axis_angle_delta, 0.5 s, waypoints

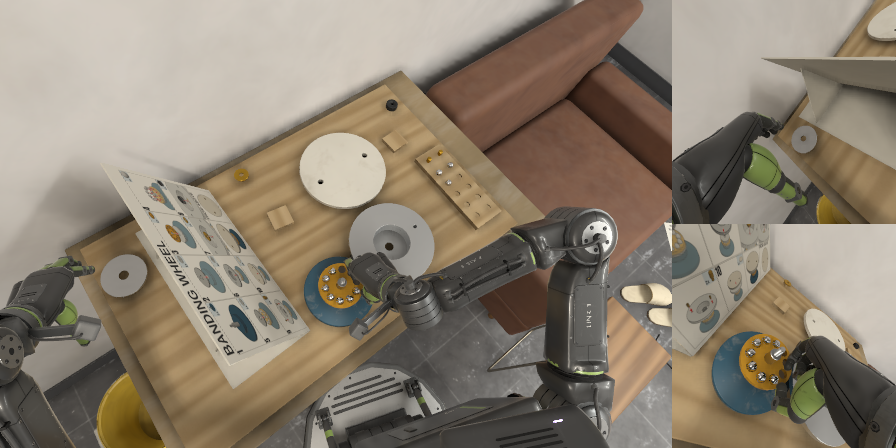R 383 44 76, 1 0 -100, 97 24 1, 11, tips 18 29 107, 17 66 108, 6 44 72, -10 40 63, -22 39 58. L 450 523 219, 0 -1 -100, -100 9 0, 96, tips 15 12 123, 21 -106 124, 4 -106 125, -13 -107 122, -28 -104 102. Base. Camera 201 222 904, 37 -19 -91, -30 -95 8

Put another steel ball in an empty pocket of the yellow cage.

right position: 12.4 -15.7 0.3; rotation: -0.01 0.00 1.00 25.1; gripper: 1.1; thumb: 0.0 -0.1 0.0; index: 0.0 0.0 0.0; middle: 0.0 0.0 0.2; ring: 0.0 0.1 0.2; little: 0.1 0.0 0.1
left position: 0.0 -0.1 0.0; rotation: 1.00 0.06 -0.07 0.1
base: 0.0 0.0 0.0
